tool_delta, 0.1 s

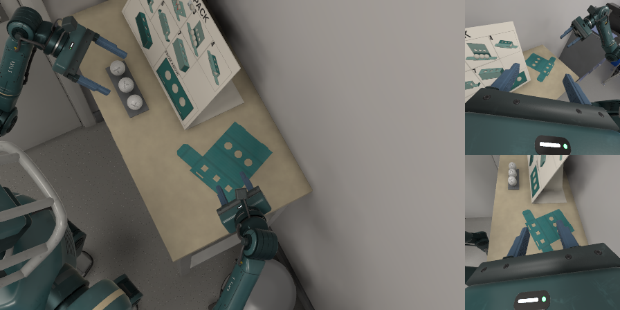R 105 1278 316, -24 60 77, 84 -27 47, 55. L -178 1167 546, 86 42 -30, -33 1 -94, 88. Base. Camera 1478, 8 95 29, 100 -8 0

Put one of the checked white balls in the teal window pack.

R470491537515493497492 L453471499499492501497 B500500500
